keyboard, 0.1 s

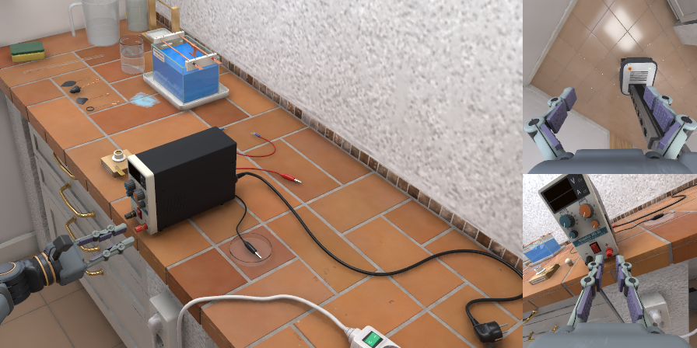R -238 887 951, 79 0 61, 55 42 -72, 20. L -955 641 1016, 0 100 0, 99 0 -13, 106. Camera 908, 3 60 80, 100 -5 0

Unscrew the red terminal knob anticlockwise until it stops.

R> d4 w3
